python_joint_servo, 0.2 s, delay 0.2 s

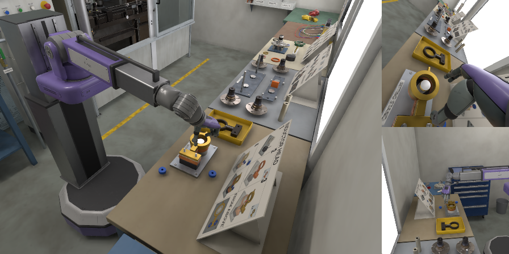R joints 7 88 175 37 -79 -82, 731 26 984, 3 -1 -100, 35 94 1, 83, tips 15 -1 122, 24 96 121, 6 97 123, -9 31 78, -18 32 70. Torso joints 711. Camera 1012 -617 1594, -37 69 -62, 86 50 4
arm.servo_j([0.127, 1.529, 0.175, 0.639, -1.372, -1.434])
arm.gripper.move(0.083)
arm.move_thumb(0.015, -0.001, 0.122)
arm.move_index(0.024, 0.096, 0.121)
arm.move_middle(0.006, 0.097, 0.123)
arm.move_ring(-0.009, 0.031, 0.078)
arm.move_little(-0.018, 0.032, 0.070)
torso.move(0.711)

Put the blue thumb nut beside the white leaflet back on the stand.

arm.servo_j([0.184, 1.480, 0.279, 0.647, -1.535, -1.706])
arm.gripper.move(0.051)
arm.move_thumb(0.015, 0.014, 0.122)
arm.move_index(0.024, 0.079, 0.123)
arm.move_middle(0.006, 0.079, 0.123)
arm.move_ring(-0.009, 0.031, 0.077)
arm.move_little(-0.018, 0.032, 0.071)
